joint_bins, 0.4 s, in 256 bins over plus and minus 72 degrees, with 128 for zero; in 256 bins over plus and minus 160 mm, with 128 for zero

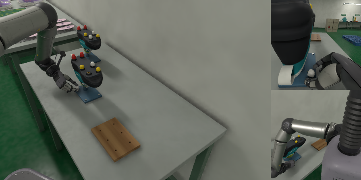R joints 97 3 31 89 100 89 57, 424 -176 24, 43 -59 -69, -81 -59 0, 20, tips 13 16 105, 13 60 105, 5 37 63, -8 34 55. Torso joints 777. Base. Camera -194 -743 619, 73 31 -61, 40 -92 2

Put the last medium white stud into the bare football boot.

128 128 128 128 128 128 128 26 128 134 128 128 124 128 128 128 128 128 128 128 128 128 128 128
